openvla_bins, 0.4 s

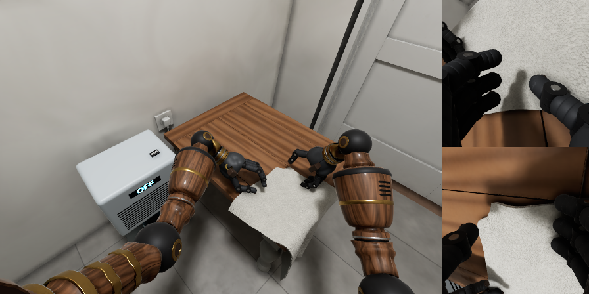R 278 84 778, -29 39 87, 61 78 -15, 70, tips 0 -45 145, 23 43 147, 0 43 147, -23 43 147. L 122 127 745, 78 61 15, -63 73 26, 26, tips 0 22 145, 23 -21 146, 0 -21 146, -23 -21 146. Head 3 46. Camera 1104, 0 -70 -72

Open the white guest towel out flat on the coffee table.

128 128 128 128 128 128 145 128 128 128 128 128 128 128 127 128 128 128 128 128 128 128 128 128 128 65 128 128 128 128 128 128 128 128 128 128 128 128 128 128
